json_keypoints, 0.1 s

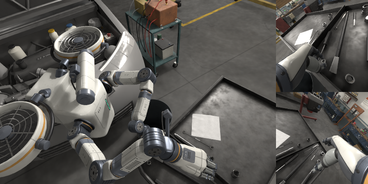R 572 -218 1119, 9 10 -99, 100 0 10, 96, tips 15 -12 123, 21 106 124, 4 106 125, -13 107 122, -28 104 102. L 440 -102 860, 9 -20 -98, -92 -40 0, 6, tips 15 -31 124, 16 -60 125, 7 -44 68, -10 -40 61, -21 -40 55. Camera 512 -434 1744, -26 59 -76, 96 26 -12
{"right": {"points": [561.0, -229.2, 1237.6, 514.7, -217.7, 1113.2, 630.2, -217.8, 1124.2], "thumb": [14.9, -11.9, 123.1], "index": [21.1, 105.6, 124.2], "middle": [3.9, 106.2, 125.3], "ring": [-12.6, 106.7, 121.6], "little": [-28.2, 104.4, 102.2]}, "left": {"points": [429.3, -77.6, 977.4, 428.7, -107.1, 860.4, 452.3, -96.7, 860.5], "thumb": [15.2, -31.0, 124.3], "index": [16.0, -59.8, 125.2], "middle": [6.6, -43.7, 68.4], "ring": [-9.8, -40.2, 60.6], "little": [-21.3, -40.0, 54.6]}}

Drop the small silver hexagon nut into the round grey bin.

{"right": {"points": [560.7, -229.0, 1237.9, 514.4, -217.6, 1113.4, 629.9, -217.6, 1124.5]}, "left": {"points": [428.6, -78.0, 1004.7, 430.9, -106.3, 887.7, 449.2, -98.2, 887.8], "thumb": [16.2, -39.0, 122.8], "index": [17.0, -52.8, 123.7], "middle": [6.6, -43.7, 65.5], "ring": [-9.8, -40.3, 58.0], "little": [-21.1, -40.5, 53.5]}}
